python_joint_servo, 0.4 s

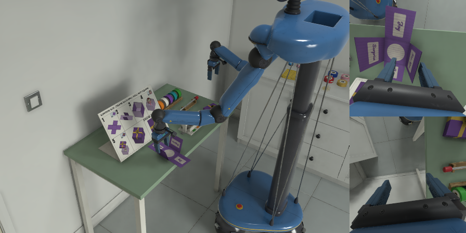R joints 7 24 85 0 -110 -7, 571 -276 142, 0 0 -100, 0 100 0, 94. L joints 41 24 75 4 -104 -49, 453 520 81, -2 -10 -99, 15 98 -10, 60. Torso joints 743. Base. Camera -446 1758 1356, 45 -68 -57, -83 -56 1
right.servo_j([0.122, 0.427, 1.491, 0.000, -1.918, -0.122])
right.gripper.move(0.094)
left.servo_j([0.714, 0.413, 1.316, 0.067, -1.810, -0.853])
left.gripper.move(0.060)
torso.move(0.743)
base.move(0.000, 0.000, 0.000)

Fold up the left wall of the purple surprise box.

right.servo_j([0.123, 0.426, 1.492, 0.000, -1.918, -0.123])
left.servo_j([0.730, 0.403, 1.430, 0.072, -1.884, -0.853])
